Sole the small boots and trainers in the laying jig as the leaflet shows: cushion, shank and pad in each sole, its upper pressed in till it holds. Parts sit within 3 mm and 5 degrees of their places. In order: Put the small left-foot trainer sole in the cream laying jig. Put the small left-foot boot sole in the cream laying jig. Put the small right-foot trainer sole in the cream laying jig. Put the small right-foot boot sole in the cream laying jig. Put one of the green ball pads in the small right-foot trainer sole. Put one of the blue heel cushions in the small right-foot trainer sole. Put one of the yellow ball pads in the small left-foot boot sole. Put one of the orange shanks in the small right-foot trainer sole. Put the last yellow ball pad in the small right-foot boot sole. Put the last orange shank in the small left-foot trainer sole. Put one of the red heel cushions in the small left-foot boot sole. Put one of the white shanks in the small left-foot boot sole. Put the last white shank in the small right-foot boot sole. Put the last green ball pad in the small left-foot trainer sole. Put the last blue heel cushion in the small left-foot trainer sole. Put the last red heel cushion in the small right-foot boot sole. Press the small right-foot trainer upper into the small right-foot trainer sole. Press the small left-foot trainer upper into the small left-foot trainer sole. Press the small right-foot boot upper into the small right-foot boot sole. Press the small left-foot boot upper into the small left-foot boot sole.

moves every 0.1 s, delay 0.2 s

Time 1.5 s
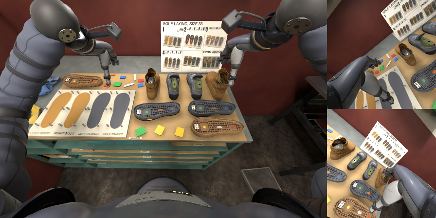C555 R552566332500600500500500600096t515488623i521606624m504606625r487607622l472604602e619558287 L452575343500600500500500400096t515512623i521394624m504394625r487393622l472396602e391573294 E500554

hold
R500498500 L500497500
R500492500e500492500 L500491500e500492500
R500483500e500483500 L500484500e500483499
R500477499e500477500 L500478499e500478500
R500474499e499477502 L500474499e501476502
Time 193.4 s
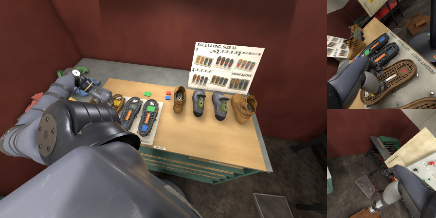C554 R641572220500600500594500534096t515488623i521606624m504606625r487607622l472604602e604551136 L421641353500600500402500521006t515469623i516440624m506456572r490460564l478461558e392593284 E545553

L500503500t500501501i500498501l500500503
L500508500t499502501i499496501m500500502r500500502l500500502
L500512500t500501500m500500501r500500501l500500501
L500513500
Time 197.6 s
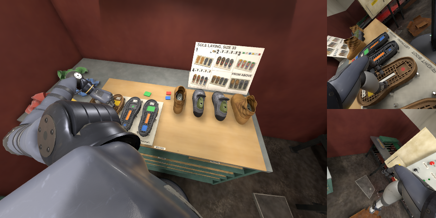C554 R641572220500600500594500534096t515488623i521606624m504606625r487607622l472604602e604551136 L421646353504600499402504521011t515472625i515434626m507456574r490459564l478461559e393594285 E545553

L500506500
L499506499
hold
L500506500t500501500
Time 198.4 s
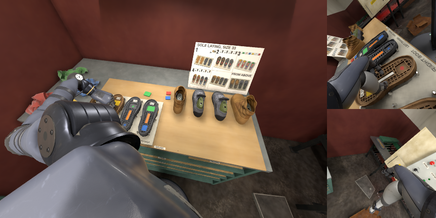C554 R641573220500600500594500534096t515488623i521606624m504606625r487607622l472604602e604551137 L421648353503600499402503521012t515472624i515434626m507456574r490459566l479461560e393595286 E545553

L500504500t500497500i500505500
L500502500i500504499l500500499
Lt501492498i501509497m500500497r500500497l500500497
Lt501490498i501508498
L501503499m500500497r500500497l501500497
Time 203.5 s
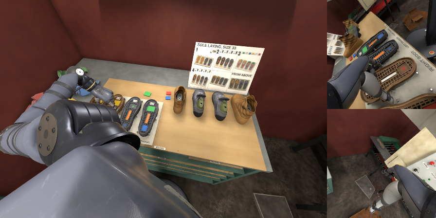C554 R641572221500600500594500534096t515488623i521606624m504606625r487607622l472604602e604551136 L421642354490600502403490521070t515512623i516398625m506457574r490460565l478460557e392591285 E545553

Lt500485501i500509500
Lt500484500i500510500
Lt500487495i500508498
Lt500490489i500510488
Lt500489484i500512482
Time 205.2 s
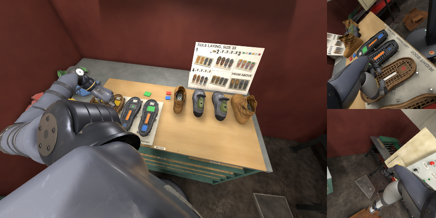C554 R641572221500600500594500534096t515488623i521606624m504606625r487607622l472604602e604551136 L421642354490600502403490521011t517473606i518438607m506456574r490460566l479461559e392591285 E545553

Lt500499500m500500501r499500500l500500501
L500506500t500498499i500502499m499500500r500500499l501500500
L500513500t500498500i500499500m500500501r500500501l500500501
L500516500t500500501
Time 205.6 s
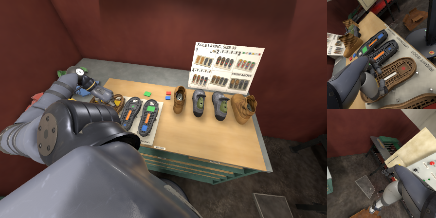C554 R641572221500600500594500534096t515488623i521606624m504606625r487607622l472604602e604551136 L421642354490600502403490521008t517471606i518439608m507457573r490460565l479461559e392591285 E545553

L500517500t500499501
L500512500
L500504500
hold
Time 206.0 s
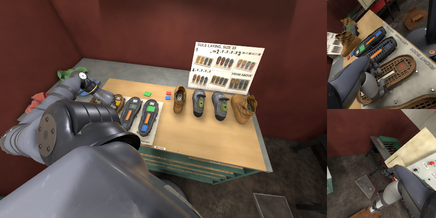C554 R641572221500600500594500534096t515488623i521606624m504606625r487607622l472604602e604551136 L421648354490600502403490521007t517469607i518438608m506457574r490460566l479461560e393593285 E545553

hold
L500503500
L500506500
R500500500 L500506500e499499501
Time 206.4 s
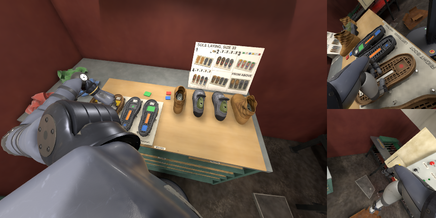C554 R641572221500600500594500534096t515488623i521606624m504606625r487607622l472604602e604551136 L421650354490600502403490521006t517468607i518438608m507457574r490460566l479461560e393594285 E545553

L500505500
L500503500
hold
hold
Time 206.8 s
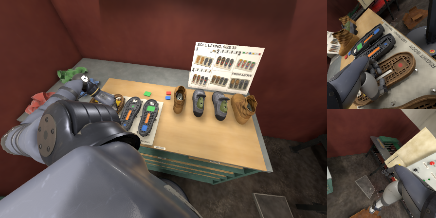C554 R641572220500600500594500534096t515488623i521606624m504606625r487607622l472604602e604551136 L421652354490600502403490521006t517468607i518438608m507457574r490460566l479461560e393593285 E545553

Lt500495500i500505500
hold
Li500505500
Li501505500
Li501505500
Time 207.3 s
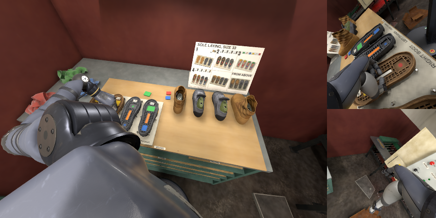C554 R641572220500600500594500534096t515488623i521606624m504606625r487607622l472604602e604551136 L421652354490600502403490521000t517464607i518442608m507457574r490460566l479461560e393593285 E545553

Lt500499500i500501500
Lt500501499i500501499
Lt500498498i500503498m500500498r500500498l500500498
Li501504498m500500497r500500497l501500497
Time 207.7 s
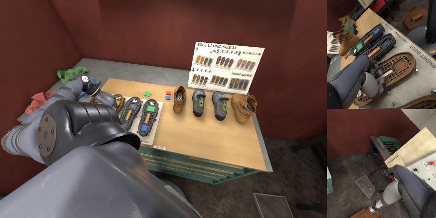C554 R641572220500600500594500534096t515488623i521606624m504606625r487607622l472604602e604551136 L421652354490600502403490521000t517464607i519444608m507457574r490460566l479461560e393593285 E545553

L499498500t501497498i501505498m500500497r500500497
L499496500m500500497r500500497l501500497
L500494499m500500497r500500497
L499493500t500496498m500500497r500500497l500500498
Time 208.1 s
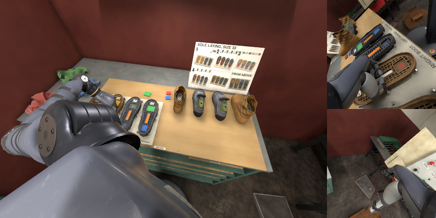C554 R641572220500600500594500534096t515488623i521606624m504606625r487607622l472604602e604551136 L421651354491600502403490521000t518464606i519445608m507456571r490460563l479461557e393593285 E545553

L499492500m500500497r500500497l500500498
L500491500
L500489500m500500497r500499498l500499498
L500486500
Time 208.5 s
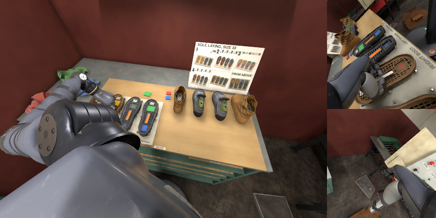C554 R641572220500600500594500534096t515488623i521606624m504606625r487607622l472604602e604551136 L421648354490600502403490521000t517465606i519446608m507456567r490460559l479461554e392592285 E545553

L500488500
Lm500499499r499499499l500499499
hold
L500500500
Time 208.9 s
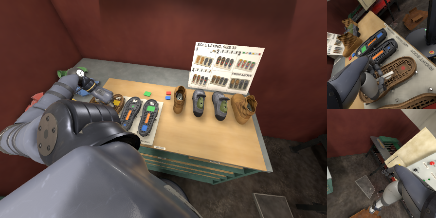C554 R641572220500600500594500534096t515488623i521606624m504606625r487607622l472604602e604551136 L420643354490600502403490521000t517465606i519446608m507456565r490459558l479460553e391591285 E545553

hold
L506500499
L515501497
L527501495
L540501494
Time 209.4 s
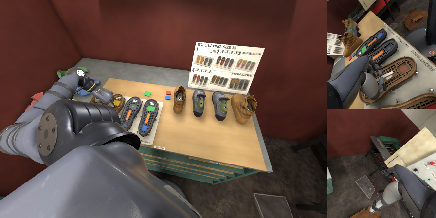C554 R641572220500600500594500534096t515488623i521606624m504606625r487607622l472604602e604551136 L423643353490600502403490521000t517465606i519446608m507455564r490459557l478459552e392592284 E545553

L548501493
L550499491e504504507
L551499490e504502510
L551499490
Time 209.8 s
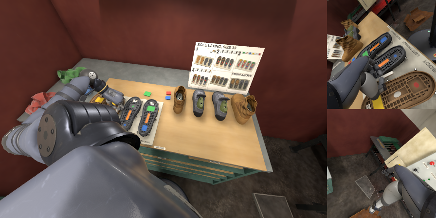C554 R641572220500600500594500534096t515488623i521606624m504606625r487607622l472604602e604551136 L441644350490599502403490521000t517465606i519446608m507455564r490459557l478459552e393594286 E545553

L551499490
L552499490
L552499491
L551500492
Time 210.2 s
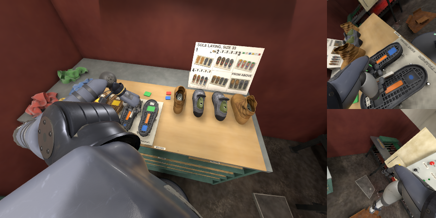C554 R641572220500600500594500534096t515488623i521606624m504606625r487607622l472604602e604551136 L464644346490599502403490521000t517465606i519446608m507455564r490459557l478459552e397596294 E545553

L550501491
L550500489
L551500489
L552502490e533516528
